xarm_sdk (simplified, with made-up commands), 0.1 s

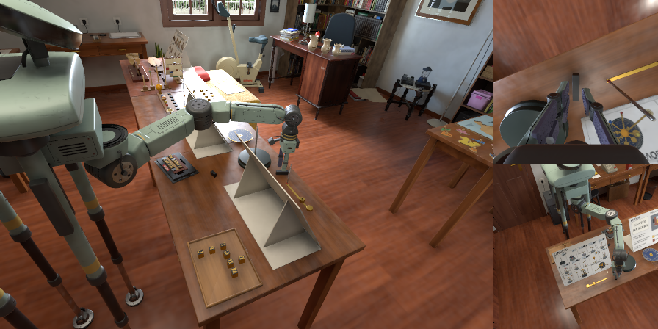R 888 28 54, 0 0 -100, -36 -93 0, 23. Base. Camera 307 -720 746, 37 71 -60, 90 -42 6
arm.set_servo_cartesian([887.6, 28.3, 54.2, 179.9, 0.0, -21.0])
arm.set_gripper_position(160)
base.move(0.0, 0.0, 0.0)

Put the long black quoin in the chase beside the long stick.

arm.set_servo_cartesian([887.7, 28.3, 48.3, 180.0, 0.0, -21.0])
arm.set_gripper_position(163)
base.move(-0.3, -0.1, 0.0)
